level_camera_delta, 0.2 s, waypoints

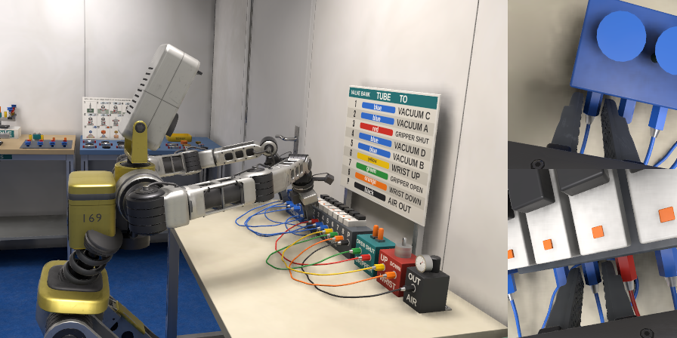R 206 466 1623, 24 89 38, 31 30 -90, 21. L 138 465 1834, 34 94 11, 31 0 -95, 21. Base. Camera 521, 1 19 98, 100 -6 0

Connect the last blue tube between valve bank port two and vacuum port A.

R497484493500500500500 L496483498
